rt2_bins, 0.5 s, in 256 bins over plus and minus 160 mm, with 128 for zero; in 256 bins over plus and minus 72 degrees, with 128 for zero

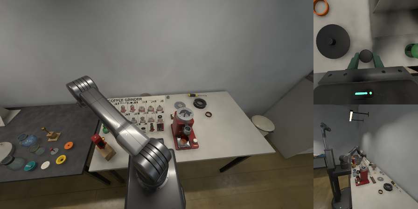R 583 364 41, 0 -38 -92, -100 0 0, 40. Base. Camera -88 -4 817, 69 -6 -73, -8 -100 0

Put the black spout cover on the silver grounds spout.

0 121 151 206 128 128 129 174 128 128 128
